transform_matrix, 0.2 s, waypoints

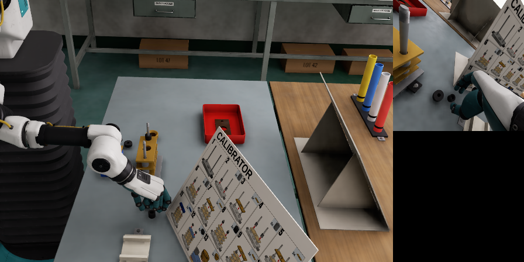R 462 -528 841, 0 0 -100, 100 -2 0, 31, tips 15 24 124, 23 70 125, 6 70 125, -10 40 66, -22 39 60. Base. Camera 498 -1347 1683, 8 81 -58, 100 -8 3
matrix: 0.018 1.000 0.004 0.462 1.000 -0.018 0.003 -0.528 0.003 0.004 -1.000 0.841; gripper: 0.031; thumb: 0.015 0.024 0.124; index: 0.023 0.070 0.125; middle: 0.006 0.070 0.125; ring: -0.010 0.040 0.066; little: -0.022 0.039 0.060
base: 0.000 0.000 0.000

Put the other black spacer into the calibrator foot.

matrix: 0.018 1.000 0.004 0.461 1.000 -0.018 0.003 -0.529 0.003 0.004 -1.000 0.835; index: 0.024 0.070 0.125; little: -0.021 0.039 0.060
